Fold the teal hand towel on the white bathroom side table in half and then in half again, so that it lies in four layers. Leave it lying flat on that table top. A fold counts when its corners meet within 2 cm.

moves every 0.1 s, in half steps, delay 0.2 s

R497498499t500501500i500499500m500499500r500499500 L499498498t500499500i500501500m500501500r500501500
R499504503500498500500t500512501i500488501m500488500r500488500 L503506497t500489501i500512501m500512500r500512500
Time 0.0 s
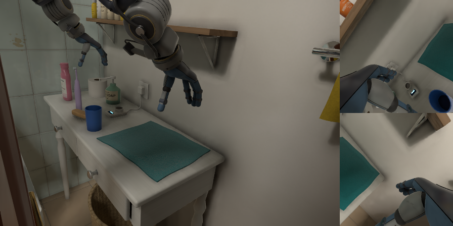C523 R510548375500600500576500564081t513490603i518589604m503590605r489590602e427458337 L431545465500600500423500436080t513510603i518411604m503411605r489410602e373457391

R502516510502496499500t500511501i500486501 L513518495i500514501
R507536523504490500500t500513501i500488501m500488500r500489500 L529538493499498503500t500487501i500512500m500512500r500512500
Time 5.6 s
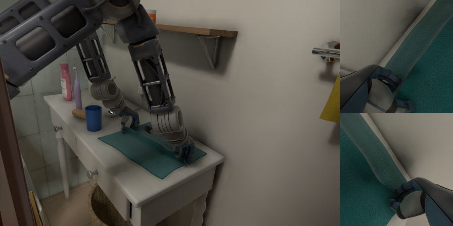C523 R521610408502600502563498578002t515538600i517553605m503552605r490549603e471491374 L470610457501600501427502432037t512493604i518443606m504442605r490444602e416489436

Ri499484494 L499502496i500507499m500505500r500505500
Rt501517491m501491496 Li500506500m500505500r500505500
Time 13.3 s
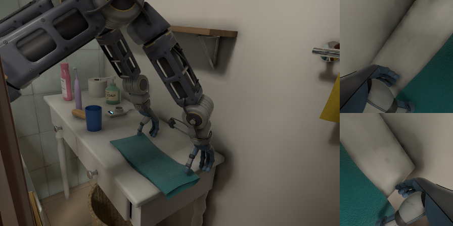C523 R531607394479595479568530567076t513496605i518589603m503582605r489582602e472494375 L488608447477596482422471444056t513495604i518425605m504427605r490426603e437492409

R506472489512484493500i499492502 L495466510505518496500
R504480481518476491500i500493502 L491472510504524494500i500502500
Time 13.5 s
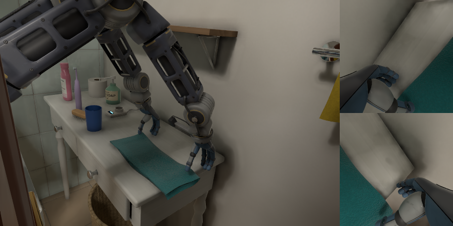C523 R532606394479596479567530568077t513497605i518590603m503582605r489582602e472494375 L488605447477596482422471445057t513495604i518424605m504427605r490426603e436492409

R504484477521474488500i500497501 L486476509504526494500
R503486475522472490500 L485478512505528492500
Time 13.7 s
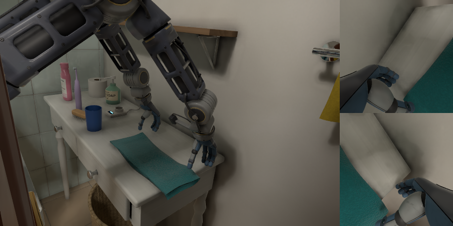C523 R533602393484597483563523574074t513497605i518584605m503582605r489582602e474490366 L488601448478597486417474451056t513495604i518426605m504427605r490426603e432488412

R505484474522472491500 L486478509505530492500
R505486474524470491500 L485478512503528492500
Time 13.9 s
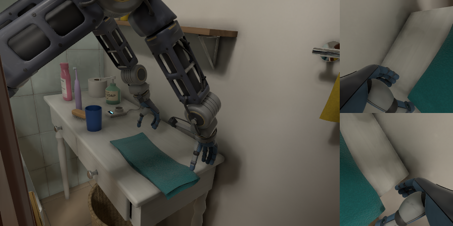C523 R534601391489599490556514582073t513497605i518582605m503582605r489582602e478488355 L487599450479597490412477459055t513495604i517427605m504427605r490426603e427486417

R505486474525470493500 L485478510503528492500
R503488475526470494500 L485478510503528492500e456492541
